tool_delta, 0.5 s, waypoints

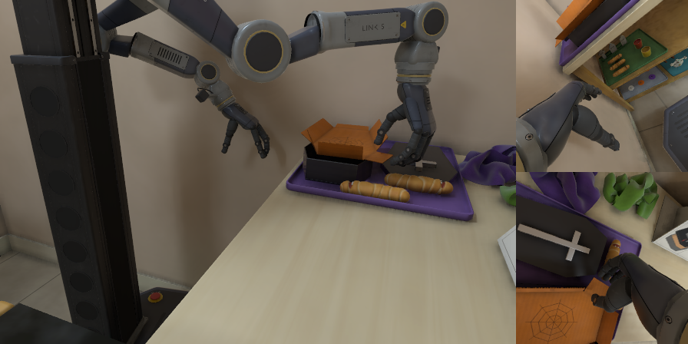R 272 230 701, -46 83 31, 63 55 -55, 37, tips 15 21 124, 21 73 125, 4 73 125, -12 74 122, -28 76 109. L -35 340 989, 0 100 0, -96 0 27, 96, tips 15 12 123, 21 -106 124, 4 -106 125, -13 -107 122, -28 -104 102. Base. Camera 1102, 1 38 93, 100 -2 0

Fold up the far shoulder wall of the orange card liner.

R501494519500500500501t500500500i500500500m500500500r500500500l500500500 L500500500500500500500 B500500500
